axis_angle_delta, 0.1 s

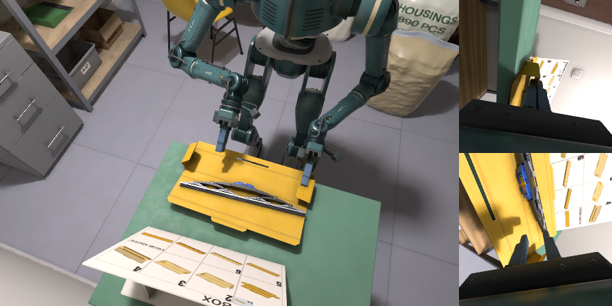R 487 -104 76, 84 1 -54, 54 4 84, 30. L 499 178 33, 100 0 -1, 1 0 100, 1. Base. Camera 906 110 871, -45 -20 -87, -34 94 -4

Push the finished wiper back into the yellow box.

right position: 1.3 2.0 0.6; rotation: -0.01 1.00 -0.01 6.0; gripper: 6.5
left position: 0.0 0.0 0.0; rotation: -0.22 0.56 0.80 0.2; gripper: 0.0
base: 0.0 0.0 0.0
